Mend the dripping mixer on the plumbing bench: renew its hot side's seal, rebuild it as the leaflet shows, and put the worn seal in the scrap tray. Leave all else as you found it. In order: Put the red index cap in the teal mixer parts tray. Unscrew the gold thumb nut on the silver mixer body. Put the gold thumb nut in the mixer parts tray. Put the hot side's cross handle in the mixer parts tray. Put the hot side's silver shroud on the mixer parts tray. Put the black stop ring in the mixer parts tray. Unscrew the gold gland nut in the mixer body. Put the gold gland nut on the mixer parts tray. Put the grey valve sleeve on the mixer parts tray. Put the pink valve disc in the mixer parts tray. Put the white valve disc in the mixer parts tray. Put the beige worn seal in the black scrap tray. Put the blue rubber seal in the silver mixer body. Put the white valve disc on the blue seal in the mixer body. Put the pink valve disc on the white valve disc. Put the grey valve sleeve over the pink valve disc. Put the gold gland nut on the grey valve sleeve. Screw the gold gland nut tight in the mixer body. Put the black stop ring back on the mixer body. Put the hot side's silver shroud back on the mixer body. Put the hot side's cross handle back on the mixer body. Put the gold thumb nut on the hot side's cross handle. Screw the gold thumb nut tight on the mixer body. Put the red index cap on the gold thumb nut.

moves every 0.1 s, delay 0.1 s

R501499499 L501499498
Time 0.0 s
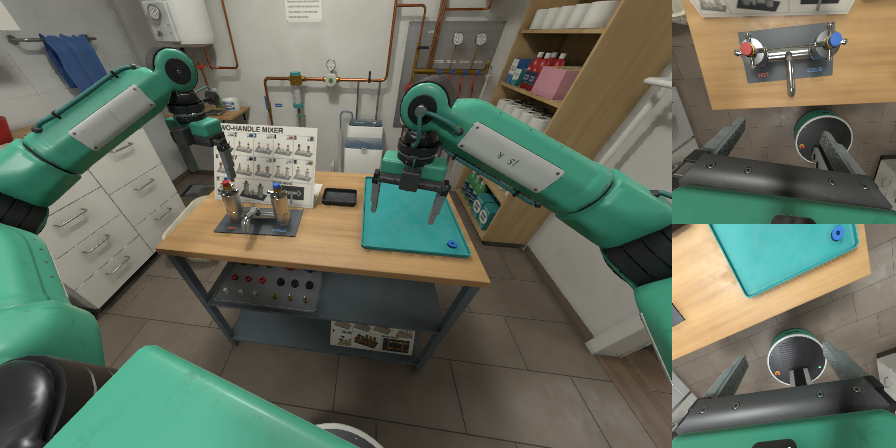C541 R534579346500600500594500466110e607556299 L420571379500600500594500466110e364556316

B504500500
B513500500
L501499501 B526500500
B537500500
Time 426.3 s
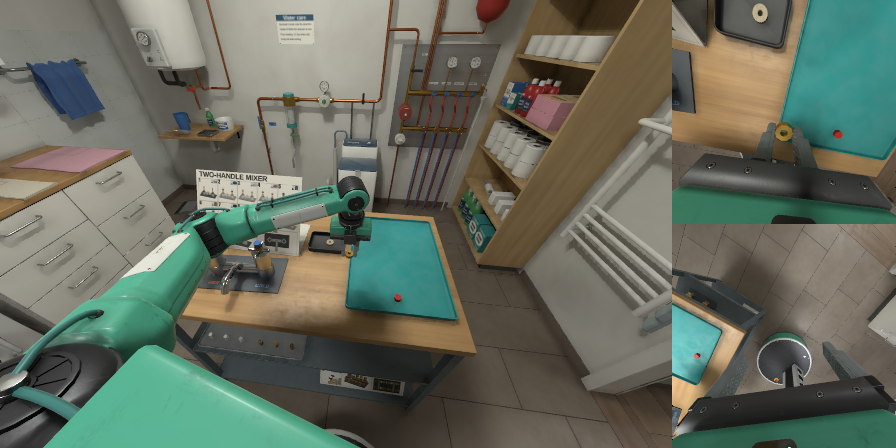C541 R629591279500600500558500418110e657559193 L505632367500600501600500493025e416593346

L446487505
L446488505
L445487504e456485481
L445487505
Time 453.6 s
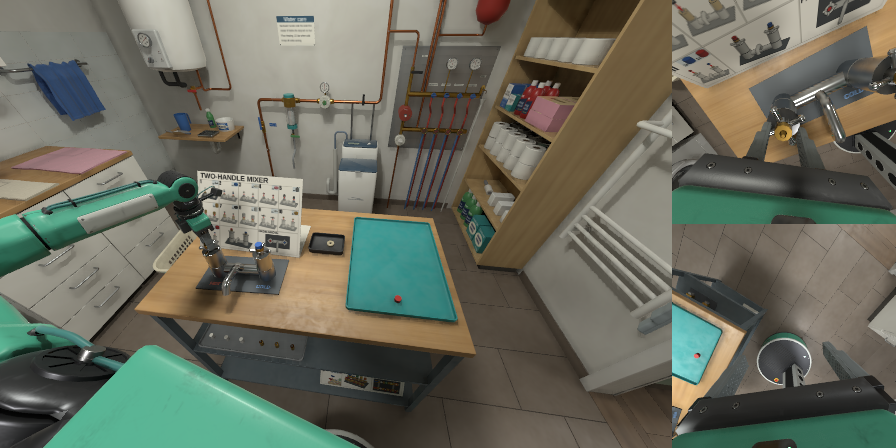C541 R629592279500600500558500418110e657559193 L395634377500600500582500442038e351568296

L500499499501445500500
L500499499501445500500
L500499499500445500500
L500499499500445499500
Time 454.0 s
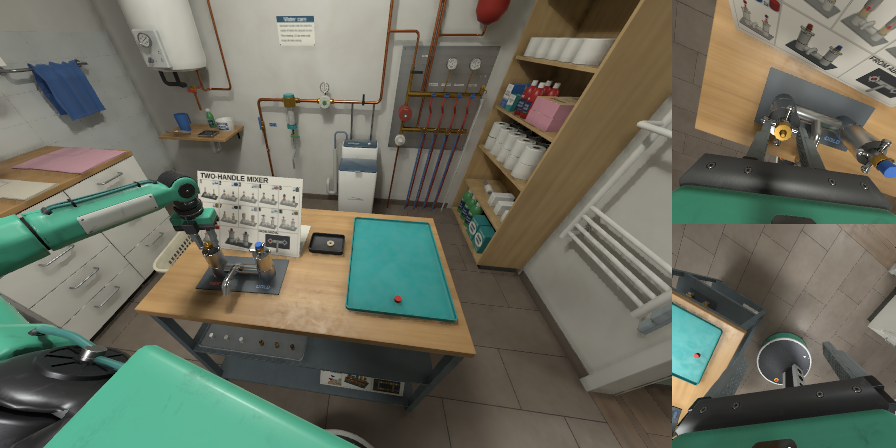C541 R629592279500600500558500418110e657559193 L395634377499600500598501520038e351568296

L500499499500445500500
L499499498500445500500
L500499498500445500500
L500499499501445500500
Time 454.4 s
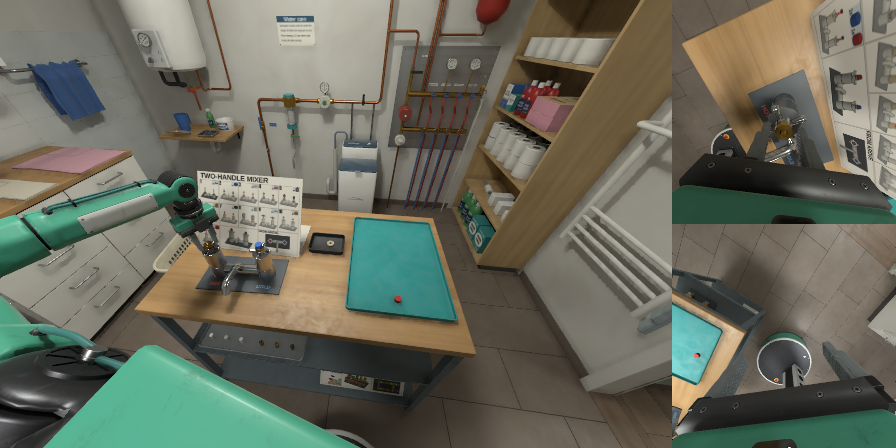C541 R629592279500600500558500418110e657559193 L395634377500600500552501585038e351569296

L500499499501445500500
L500499499500445500500
L500499499500445500500
L500499499500451500500
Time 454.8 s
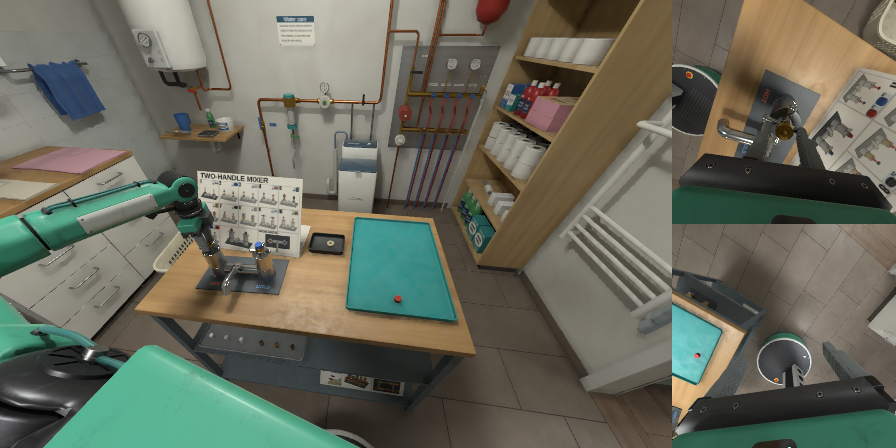C541 R629592279500600500558500418110e657559193 L395634377500600499473500596038e351569296

L500499499501462500500
L500499499501476500500
L500499499500489500500
hold
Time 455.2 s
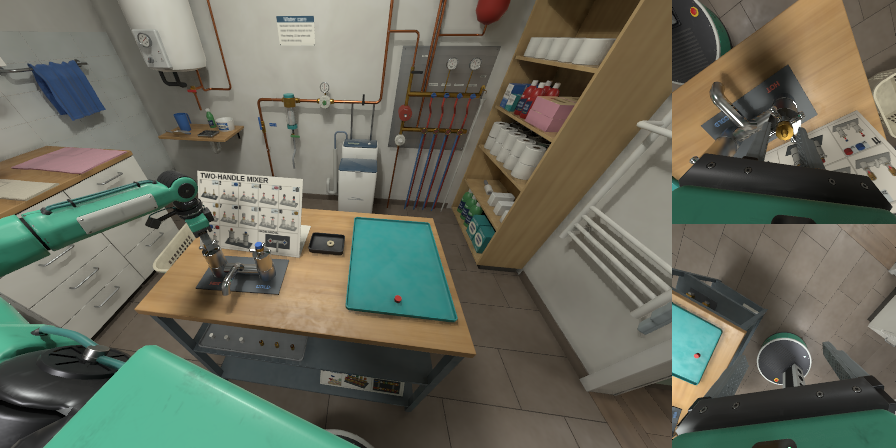C541 R629592279500600500558500418110e657559193 L395634377500600500431500573038e351568296

hold
L500499499500501500494
hold
L500499499500500500494
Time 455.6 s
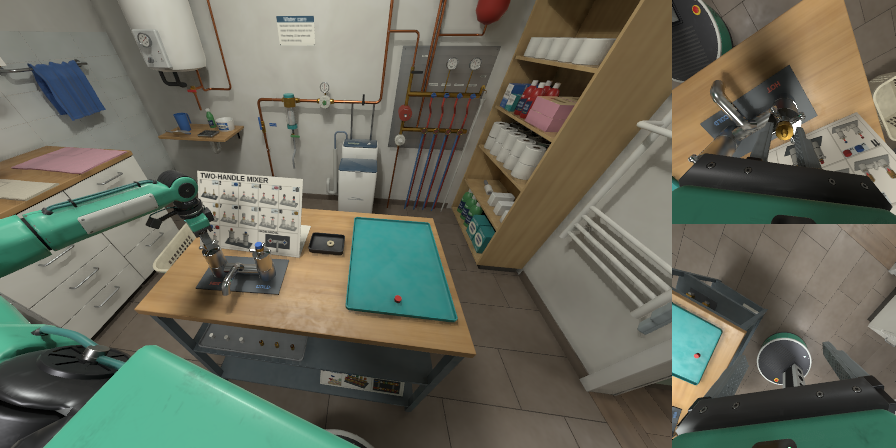C541 R629592279500600500558500418110e657559193 L395634377500600499431500572032e351569296

hold
L500499498500500500494
hold
hold
hold
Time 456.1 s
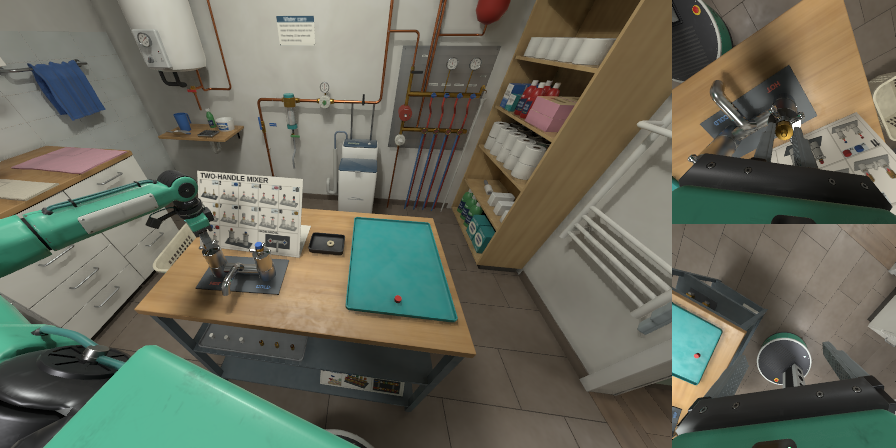C541 R629592279500600500558500418110e657559193 L395634377500600499431500572025e351569296

L500499498500506500500
L500499498500515500500
L500499498500527500500
L500499498500539500500
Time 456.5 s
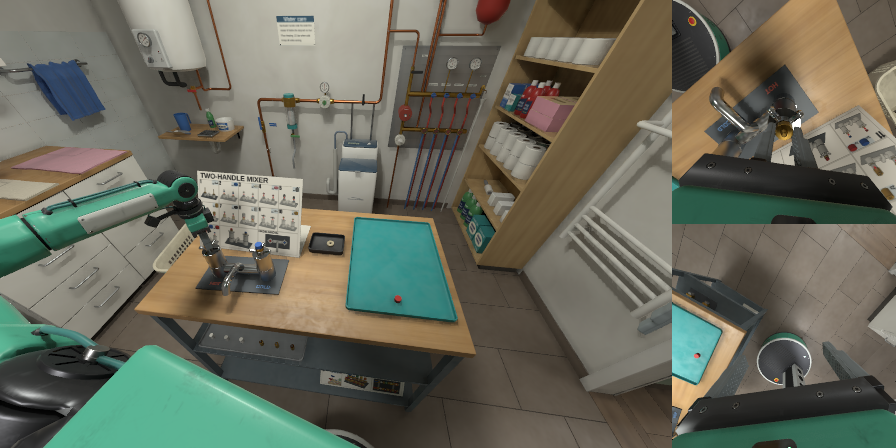C541 R629592279500600500558500418110e657559193 L395634377500600500442500582025e351569296

L500499499500546500500
L500499499500548500500
L500500499500548500500
L500500499500548500500
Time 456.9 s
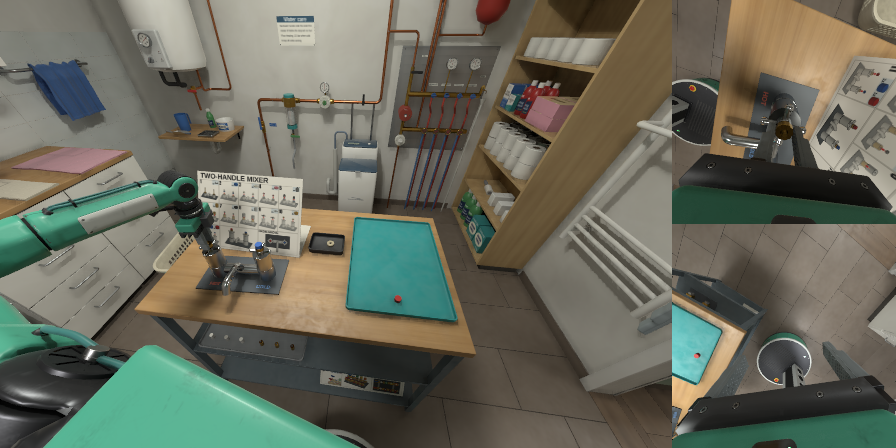C541 R629592279500600500558500418110e657559193 L395634377499600500506500600025e351569296

L500500499500548500500
L500500499500548500500
L500500499500548500500
L500500499500548500500
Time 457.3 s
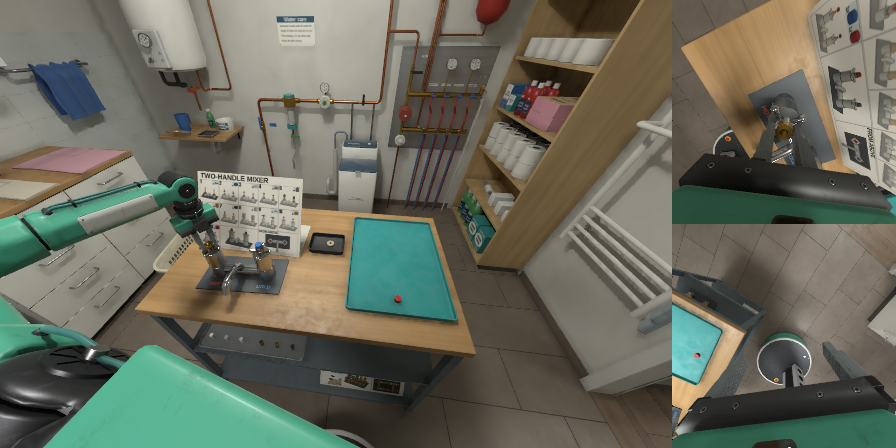C541 R629592279500600500558500418110e657559193 L395634377499600500570500572025e351569296

L500500499500548500500
L500500499500548500500
L500500499500548500500
L500500500500548500500
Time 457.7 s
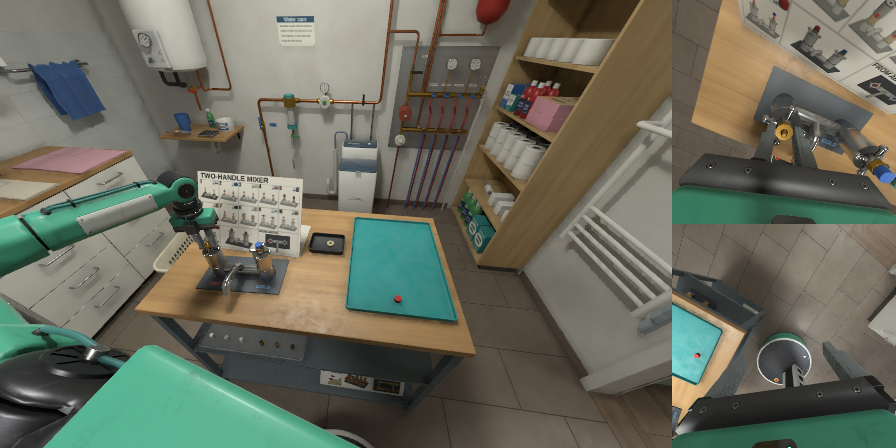C541 R629592279500600500558500418110e658559193 L395634377500600501600500508025e351568296

L501500500500548500500
L501500499500548500500
L501500499500549500500
L501500499500549500500
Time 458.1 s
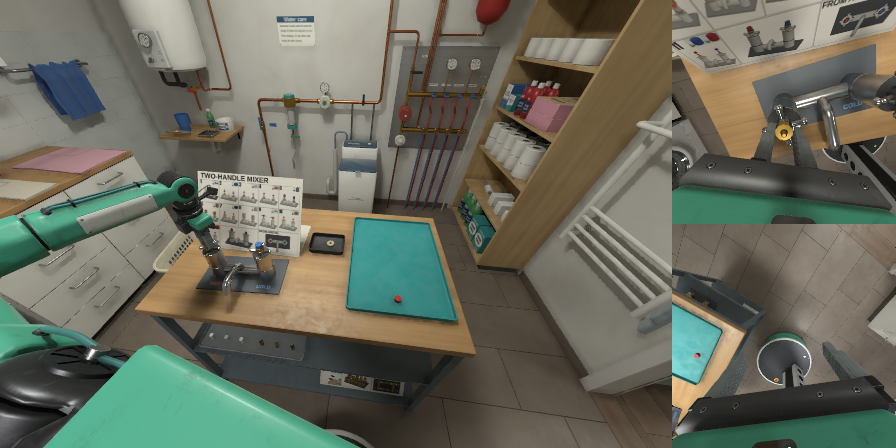C541 R629592279500600500558500418110e658559193 L395634377500600500581500441025e351569296

L501500499500548500500
L501500499500548500500
L502500499500548500500
L502500499500548500500
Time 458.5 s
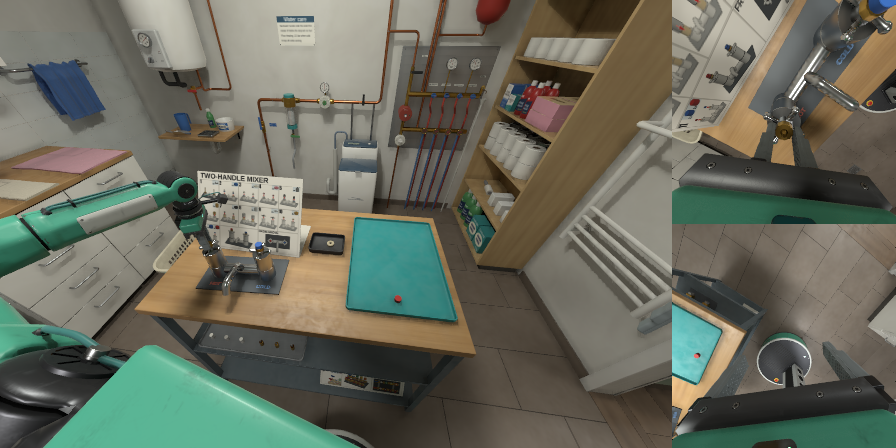C541 R629592279500600500558500418110e658559193 L394634377500600500522500402025e351569296

L502500499500548500500
L502500499500548499500
L502500499499549499500
L502500498500549500500
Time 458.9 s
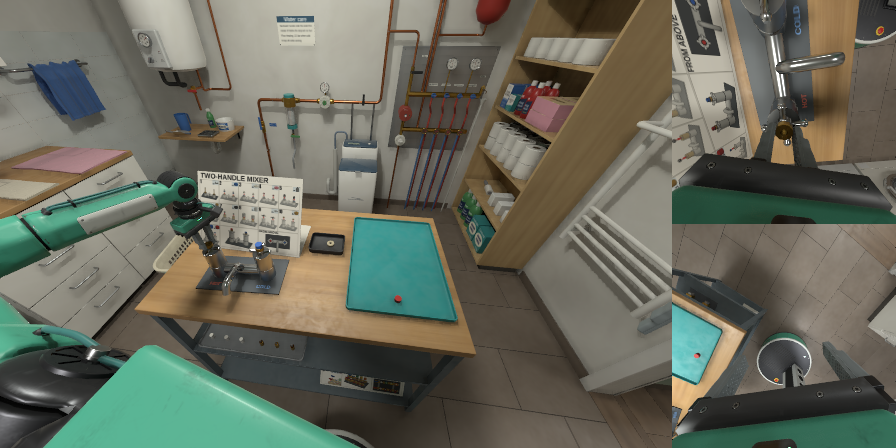C541 R629592279500600500558500418110e658559193 L395634378500600500453500412025e351569296

L502500498500548500500
L502500498500548500500
L501500498499548499500
L501500498499548499500
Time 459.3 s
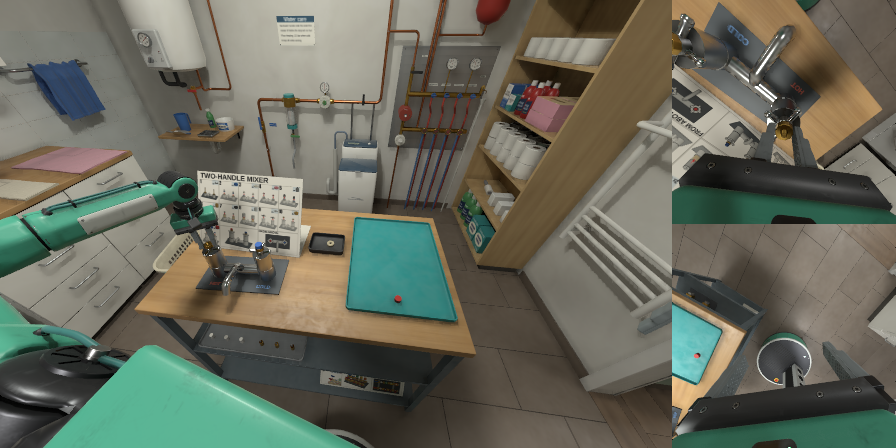C541 R629592279500600500558500418110e658559193 L395634377499600500406500465025e351569296

L501500498500543500500
L501500498500534500500
L501500498500521500500
L501500498500509500500
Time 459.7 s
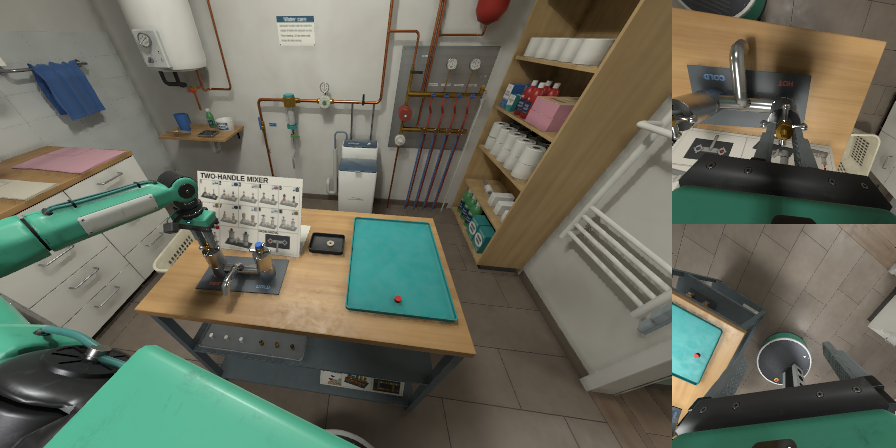C541 R629592279500600500558500418110e658559193 L395634377500600500402500521025e351569296

hold
hold
L500500498500500500514
L500499498500500500513
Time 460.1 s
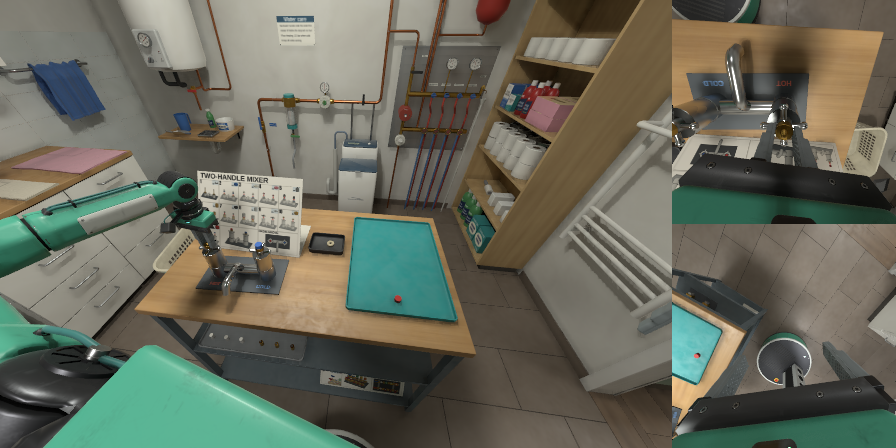C541 R629592279500600500558500418110e658559193 L395634377500600500403500525025e351569296

hold
hold
L500499499500498500500
L500499499500488500500
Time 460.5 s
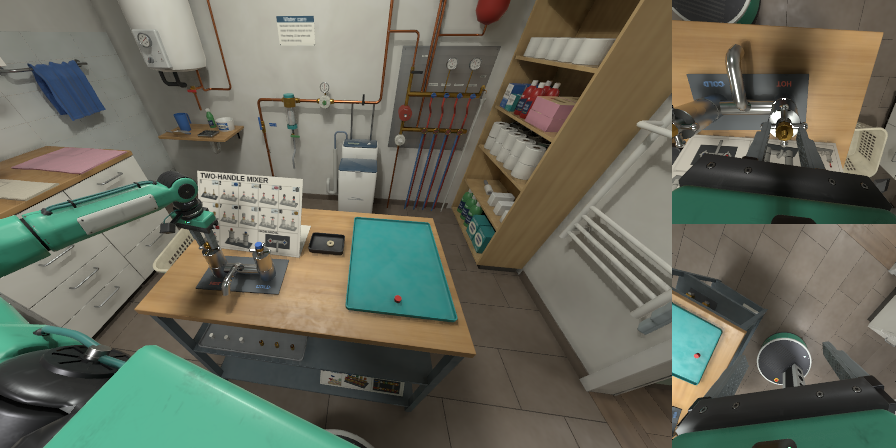C541 R629592279500600500558500418110e657559193 L395634377500600500403500525038e351569296

L500499499500476500500
L500499499500462500500
L500499499500451500500
L500499499500446500500
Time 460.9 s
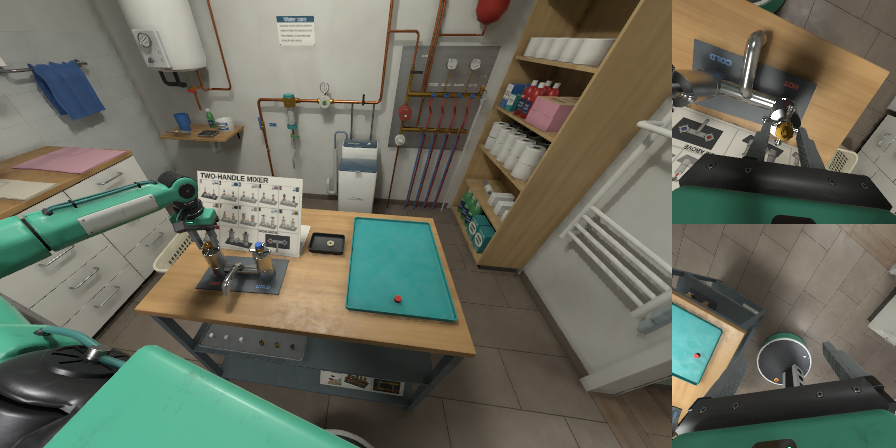C541 R629592279500600500558500418110e657559193 L395634377500600500402500482038e351569296

L500499499500445500500
L500499498500445500500
L500499498501445500500
L500499499501445500500
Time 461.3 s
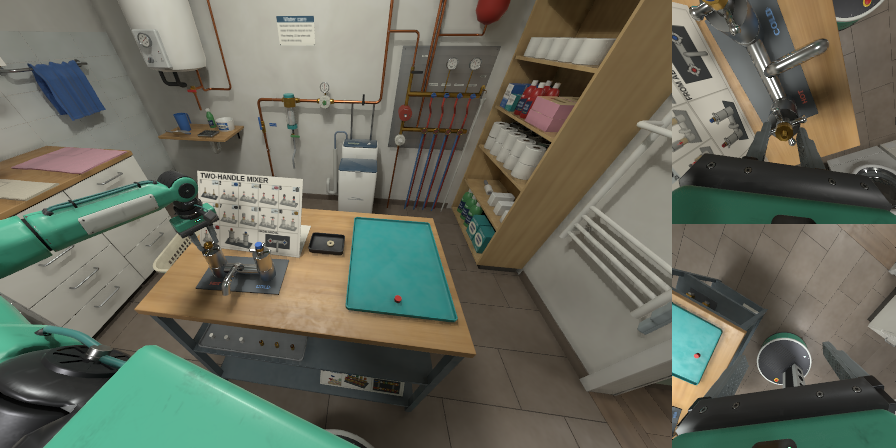C541 R629592279500600500558500418110e657559193 L395634377500600500446500416038e351569296

L500499499500445500500
L500499499500445500500
L500499499500445500500
L500499499500445500500
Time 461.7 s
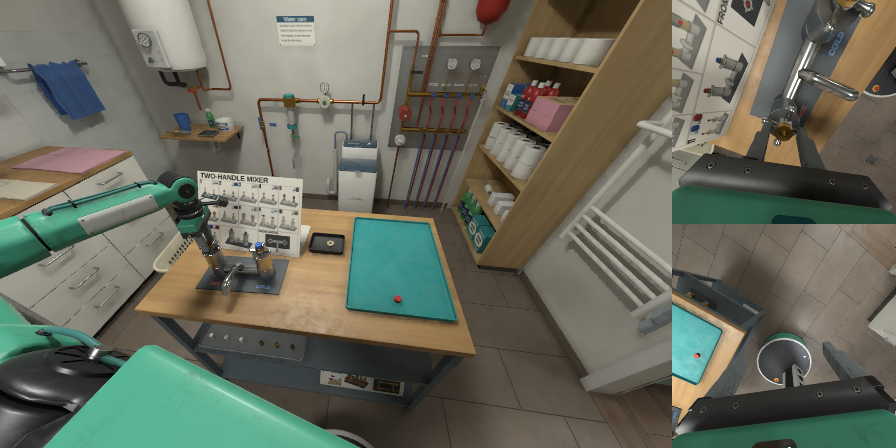C541 R629592279500600500558500418110e657559193 L395634377500600500524500403038e351569296

L500499499500445500500
L500499499500445500500
L499499499500445500500
L499499499500445500500
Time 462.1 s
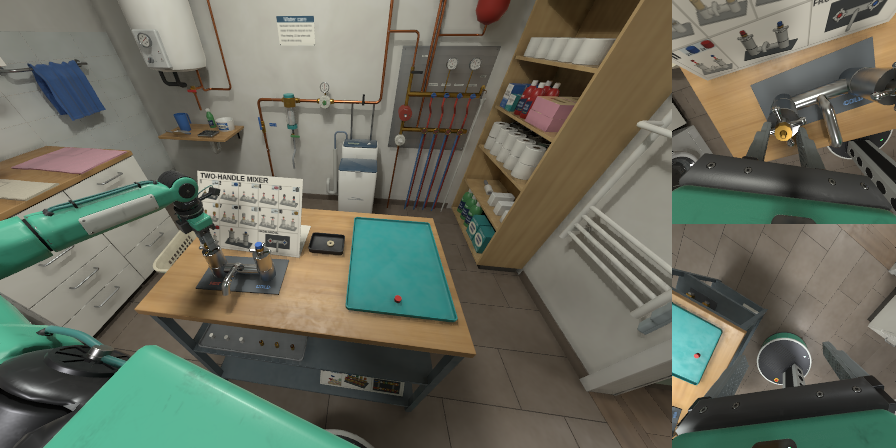C541 R629592279500600500558500418110e657559193 L395634377500600500587500451038e351570296

L500499499501445500500
L500499498501445500500
L500499498500445500500
L500499499500445499500
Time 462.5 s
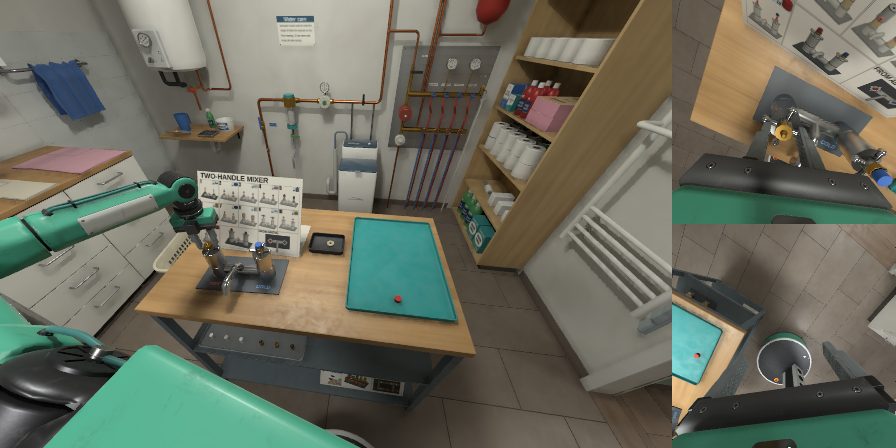C541 R629592279500600500558500418110e657559193 L394634377499600500595501530038e351569295

L500499499500445499500
L500499499500445500500
L500499499500445500500
L500499499501445500500
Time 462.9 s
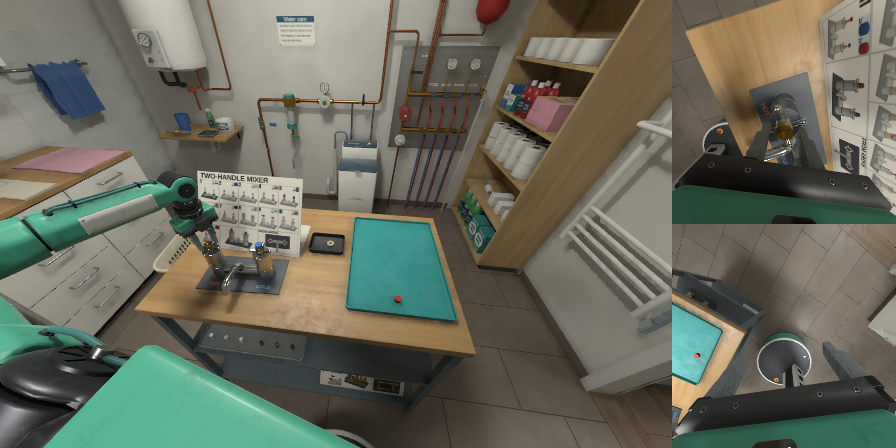C541 R629592279500600500558500418110e657559193 L395634377500600500543500590038e351570296

L500499499501445500500
L500499499500445500500
L500499499500447500500
L500499499500456500500
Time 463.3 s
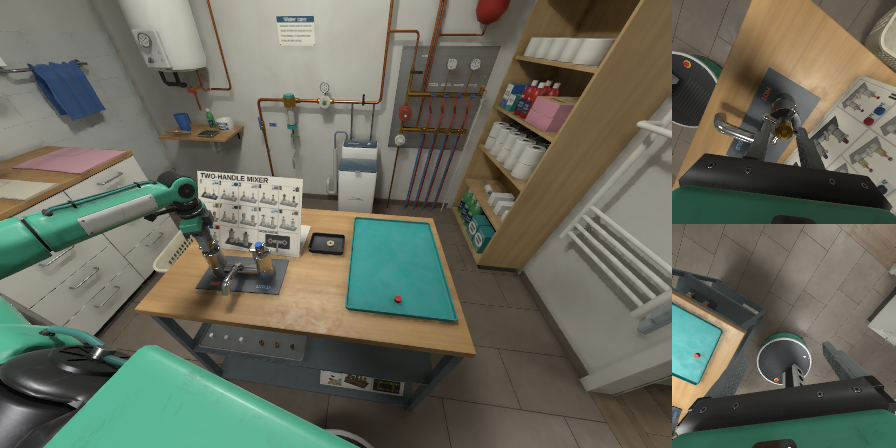C541 R629592279500600500558500418110e657559193 L395634377500600500464500593038e351570296

L500499498500468500500
L500499498500483500500
hold
hold
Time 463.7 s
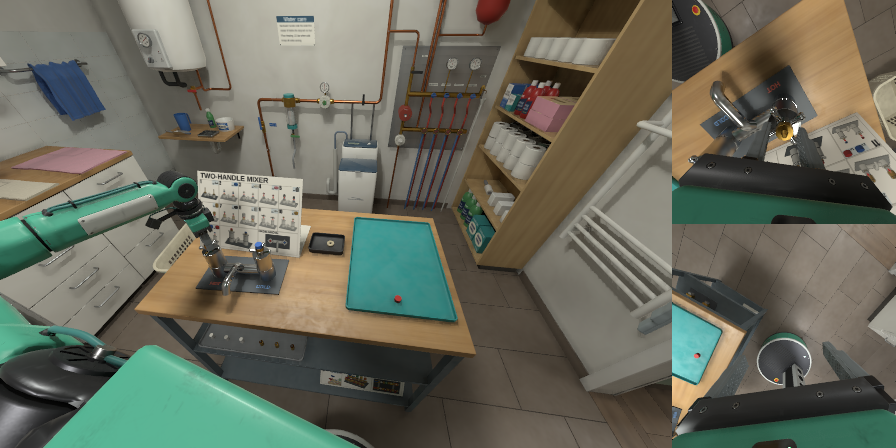C541 R629592279500600500558500418110e657559193 L395634377500600500431500572038e351570295

L500499499500500500494
hold
hold
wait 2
L500499499500500500494
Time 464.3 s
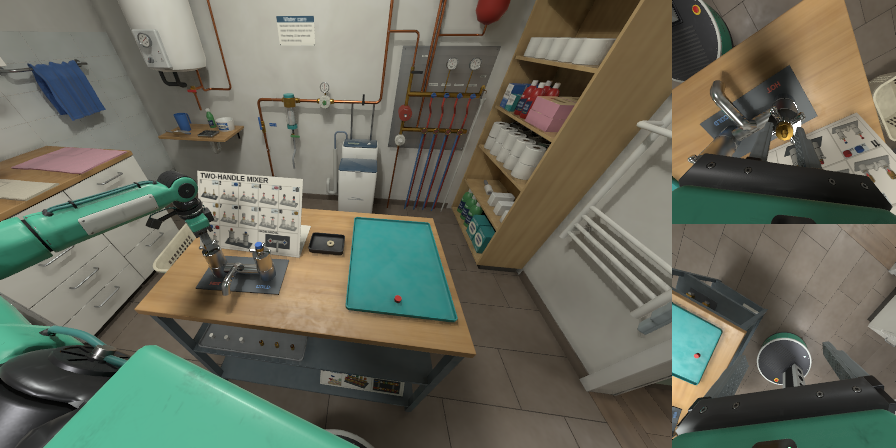C541 R629592279500600500558500418110e657559193 L395634377500600500431500572032e351570296

hold
L500499499500500500494
hold
hold
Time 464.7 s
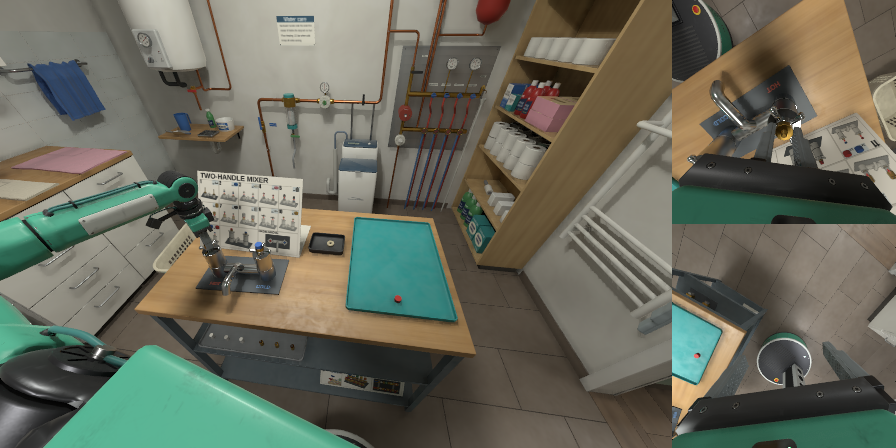C541 R629592279500600500558500418110e657559193 L395634377500600499431500572025e351570296

L500499498500502500500
L500499498500510500494
L500499498500520500500
L500499498500533500500
L500499498500542500500
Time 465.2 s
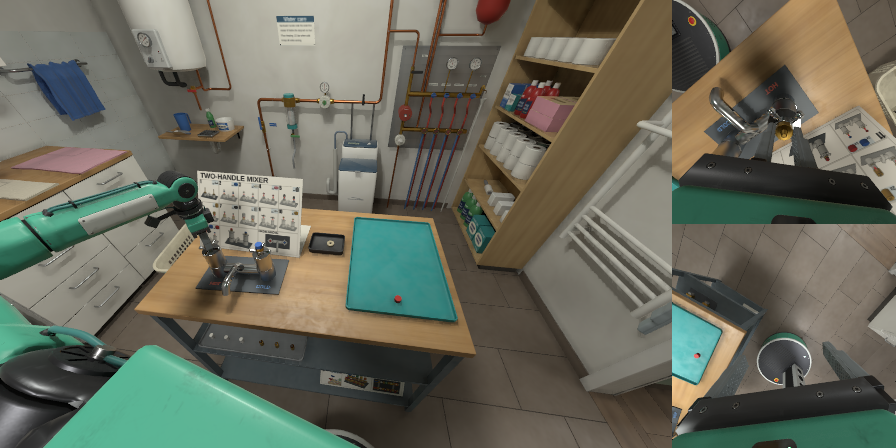C541 R629592279500600500558500418110e657559193 L395634377500600500442500582024e351570295

L500499499500546500500
L500499499500547500500
L500499499500548500500
L500499499500548500500
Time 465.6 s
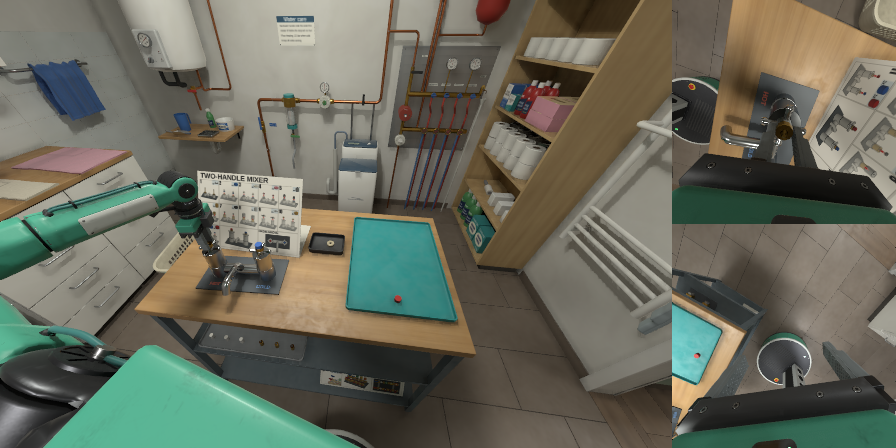C541 R629592279500600500558500418110e657559193 L395634377499600500504500600024e351570296

L500499499500547500500
L500500499500547500500
L500500499500547500500
L500500499500547500500
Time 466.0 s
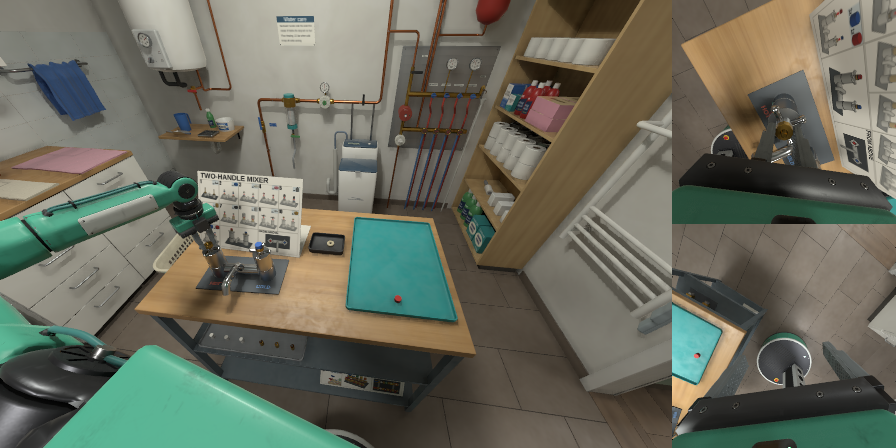C541 R629592279500600500558500418110e658559193 L395634377500600500568500573024e351570296

L500500499500548500500
L500500499500548500500
L500500499500547500500
L500500499500547500500
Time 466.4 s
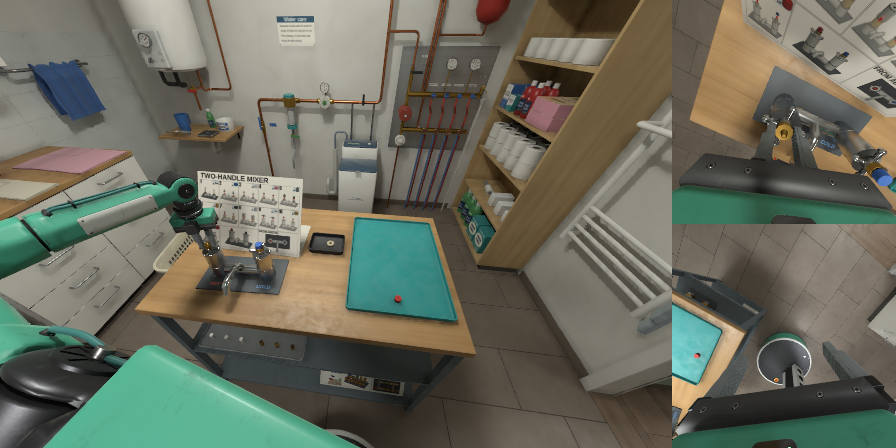C541 R629592279500600500558500418110e658559193 L395634377500600501599500512024e351569296

L501500499500547500500
L501500499500547500500
L501500499500548500500
L501500499500548500500
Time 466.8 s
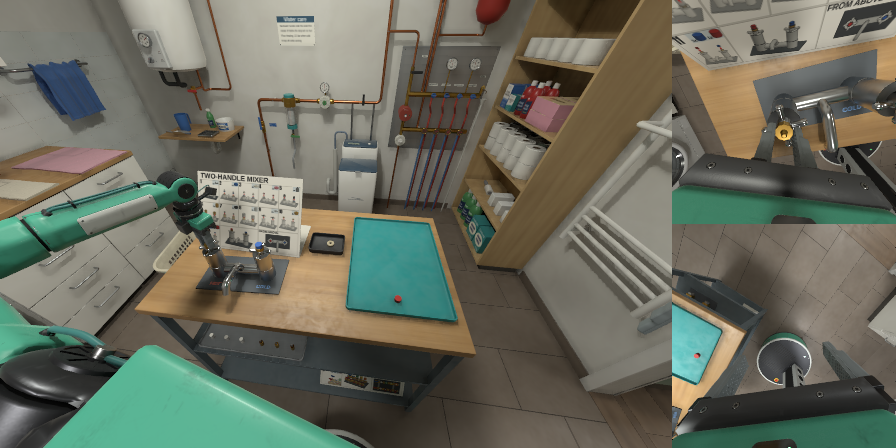C541 R629592279500600500558500418110e658559193 L395634377500600500584500445024e351569295

L501500499500547500500
L501500499500547500500
L501500499500548500500
L501500499500548500500
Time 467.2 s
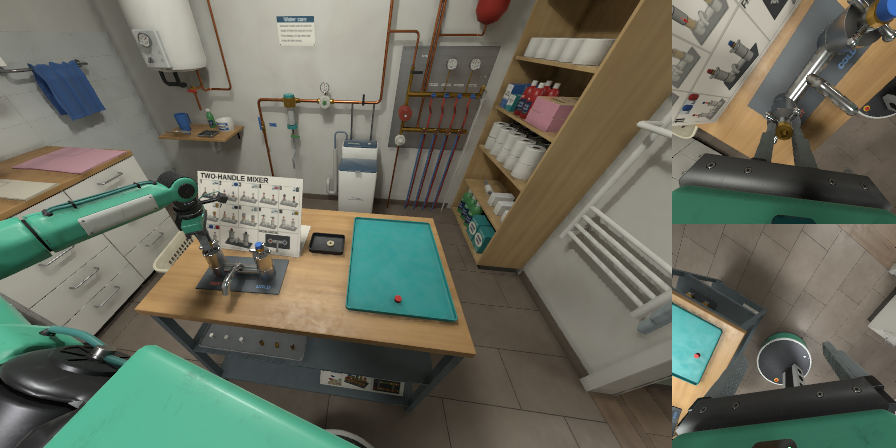C541 R629592279500600500558500418110e658559193 L394634377500600500528500404024e351570296

L501500499500547500500
L501500499500545500500
L501500499500538500500
L501500499500528500500
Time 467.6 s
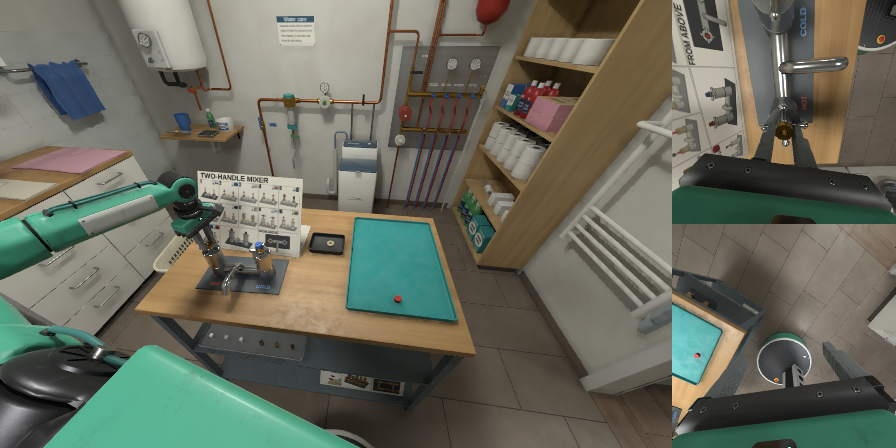C541 R629592279500600500558500418110e658559193 L395634377500600500460500408025e351570296

L501500499500515499500
hold
hold
L501500499500507500500
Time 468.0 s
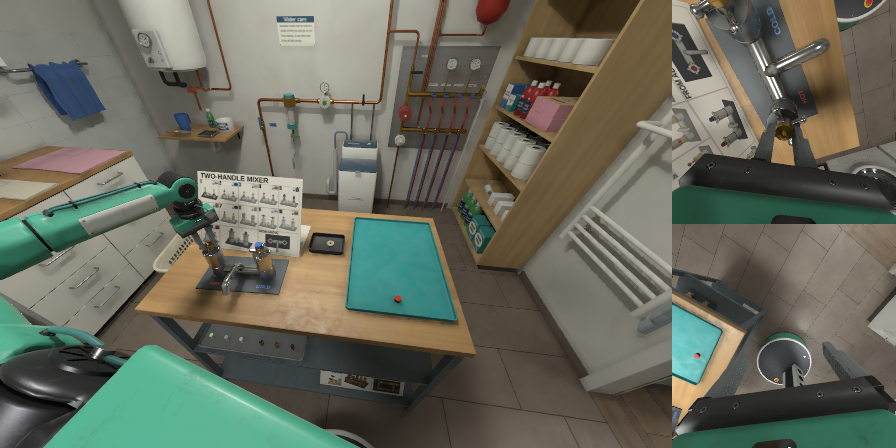C541 R629592279500600500558500418110e658559193 L395634377500600500438500421025e351570296

L501500499500514500500
L501500499501516500500
L500500499501515500500
L500500499500510500500
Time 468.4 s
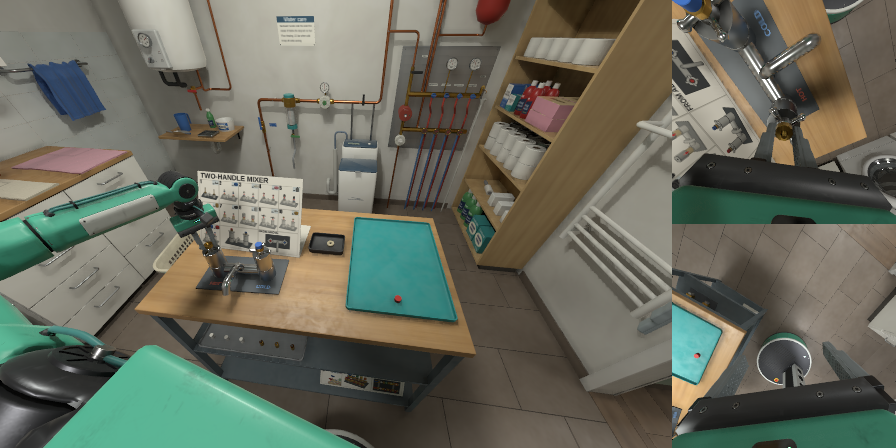C541 R629592279500600500558500418110e658559193 L395634377500600500427500432025e351570296

hold
hold
L500500499500507499500
L500500499500514499500
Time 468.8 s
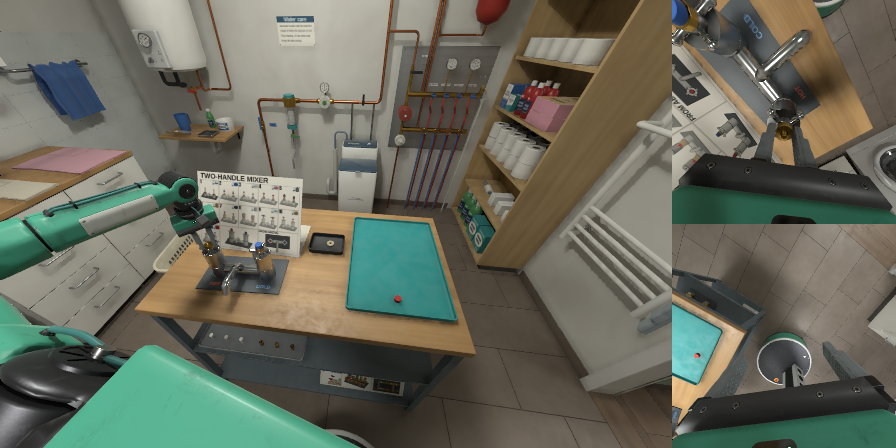C541 R629592279500600500558500418110e657559193 L395634377500600500421499439025e351570296

L500500499500517500500
L500500499500516500500
L500499499500510500500
hold
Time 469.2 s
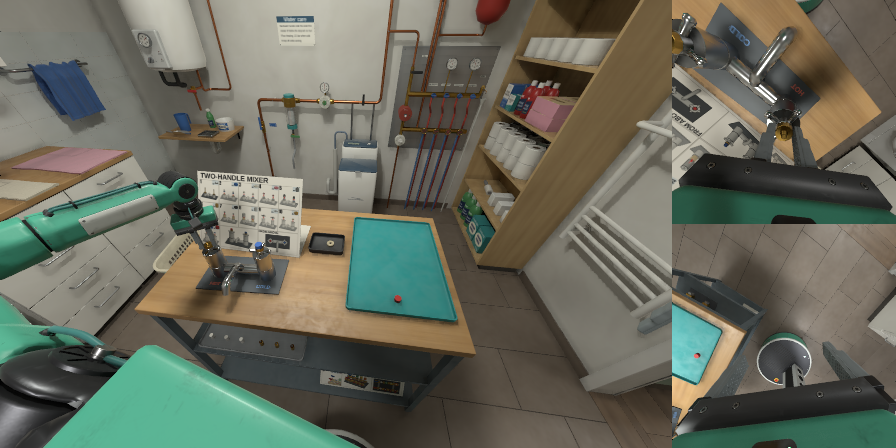C541 R629592279500600500558500418110e657559193 L395634377500600499410500457025e351570296

hold
L500499499501507500500
L501499500501514500500
L501499499500517500500
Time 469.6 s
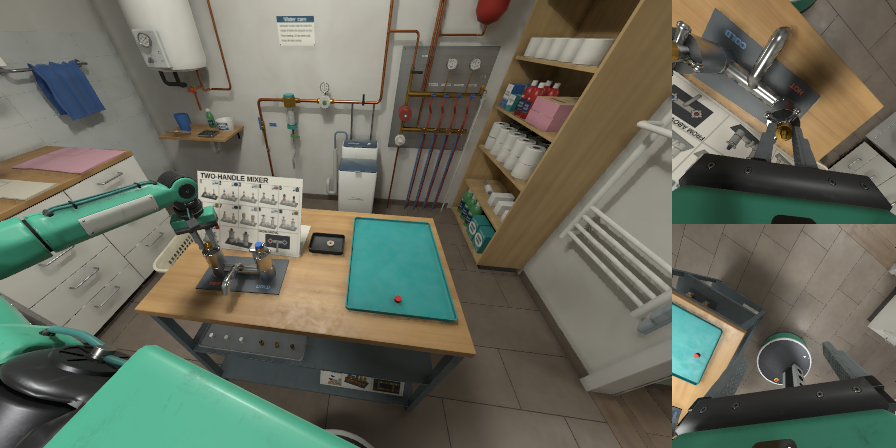C541 R629592279500600500558500418110e658559193 L395634377500600500407500463025e351570295

L501499499500516500500
L500499499500511500500
hold
hold
